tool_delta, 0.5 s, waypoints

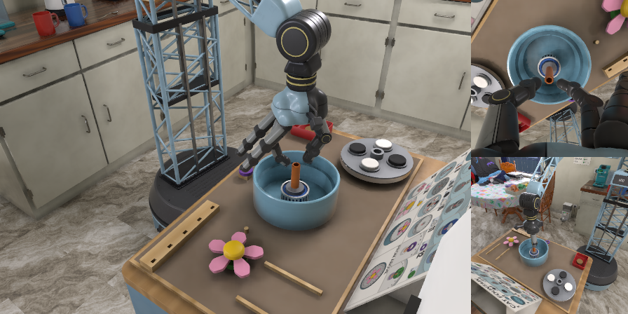R 118 515 725, 0 100 0, -99 0 -17, 28, tips 0 -27 176, 30 125 157, 0 24 178, -30 124 157. Camera 666, -2 58 82, 100 4 0

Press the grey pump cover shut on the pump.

R498500514500500500498t500501500i500500500m500500500r500501499
